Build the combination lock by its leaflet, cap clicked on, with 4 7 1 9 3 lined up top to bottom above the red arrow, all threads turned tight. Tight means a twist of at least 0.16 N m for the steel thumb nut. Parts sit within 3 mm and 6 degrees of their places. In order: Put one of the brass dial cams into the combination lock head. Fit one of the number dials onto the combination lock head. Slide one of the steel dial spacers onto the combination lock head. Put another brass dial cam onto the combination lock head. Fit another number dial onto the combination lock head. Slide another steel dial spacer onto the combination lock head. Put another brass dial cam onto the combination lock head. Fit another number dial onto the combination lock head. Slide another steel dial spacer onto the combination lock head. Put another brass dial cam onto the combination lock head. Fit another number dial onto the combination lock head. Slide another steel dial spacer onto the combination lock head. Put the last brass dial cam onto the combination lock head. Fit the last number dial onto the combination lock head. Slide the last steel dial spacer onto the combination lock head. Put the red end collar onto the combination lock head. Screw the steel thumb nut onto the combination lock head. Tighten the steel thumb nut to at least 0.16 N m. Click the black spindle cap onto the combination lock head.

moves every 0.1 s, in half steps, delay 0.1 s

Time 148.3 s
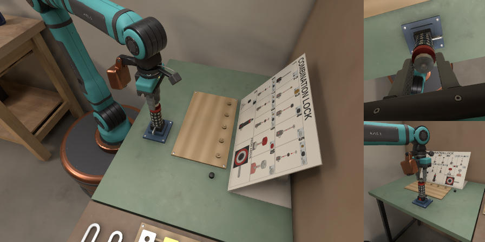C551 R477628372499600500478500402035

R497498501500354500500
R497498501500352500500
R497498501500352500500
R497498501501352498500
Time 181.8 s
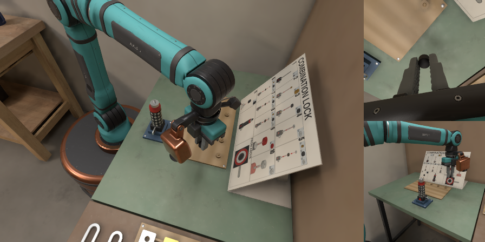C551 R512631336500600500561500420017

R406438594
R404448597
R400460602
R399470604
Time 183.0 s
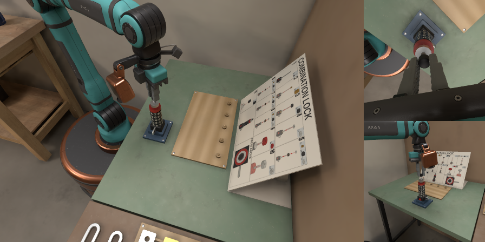C551 R477620372500600500561500421017

hold
R496506500
R496512500
R496522500
R498526499
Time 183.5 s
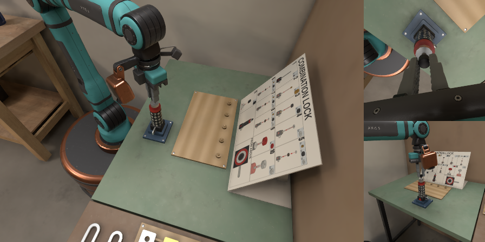C551 R477621372500600500561500421017

R498526499
R498524499
R497516501
hold
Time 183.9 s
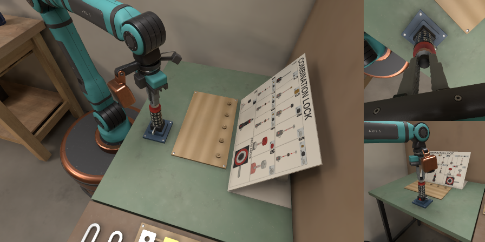C551 R477625372500600500561500421017

R498504499500500500504
R498496499
R498492499
R498490499
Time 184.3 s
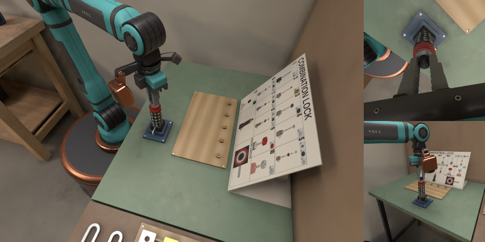C551 R477625372500600500561500421017

hold
R497490501
hold
hold
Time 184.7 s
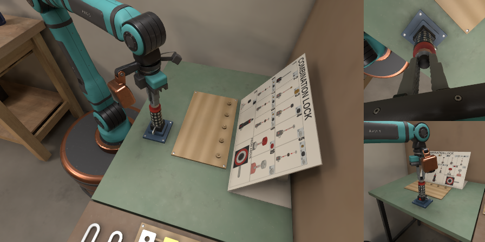C551 R477625372500600500561500421017

hold
R497496501
R497498501500500500511
hold
hold
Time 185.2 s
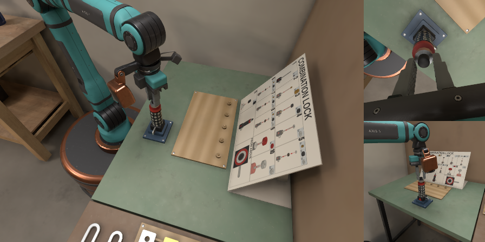C551 R476625372500600500561500421028

hold
R499498502500500500522
R499488502
R497474501
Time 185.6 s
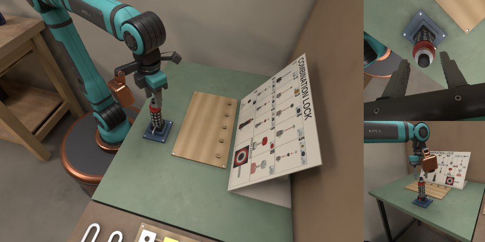C551 R477625372500600500561500421050

R496448502
R492424505
R480402516
R465394528
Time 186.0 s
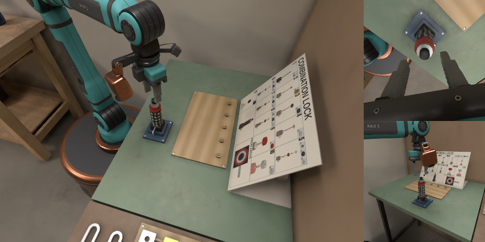C551 R476617372500600500561500420050

R451404542
R443422551
R448448547
R458468535500500500500
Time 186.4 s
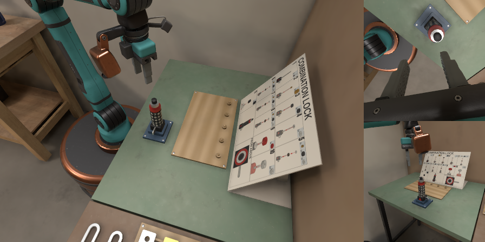C551 R469602378500600500561500420050

R475484520
R487492508
hold
hold
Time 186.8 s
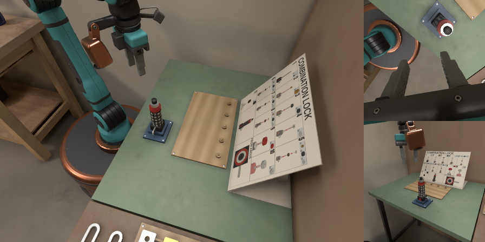C551 R465600381500600500561500420050

hold
hold
hold
hold
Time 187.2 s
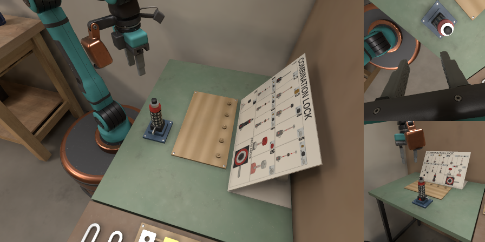C551 R465600382500600500561500420050

hold
hold
hold
hold
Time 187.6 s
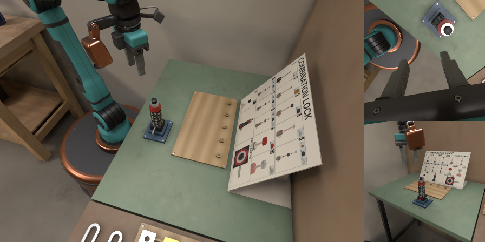C551 R465600382500600500561500420050

done
